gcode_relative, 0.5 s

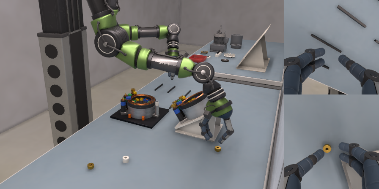R 597 -286 857, -2 -1 -100, -90 43 1, 28, tips 0 -23 145, 12 22 147, -12 22 147. L 363 258 892, 0 0 -100, 22 -98 0, 26, tips 0 22 146, 12 -21 147, -12 -21 147. Base. Camera 548 -1153 1365, -22 90 -38, 97 24 0

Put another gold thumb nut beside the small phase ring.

T1 G91 G1 X4.1 Y0.4 Z-4.0 A0.1 B0.0 C-0.4 S27.4
T2 G91 G1 X-0.4 Y-0.2 Z0.2 A0.0 B0.0 C0.0 S25.7
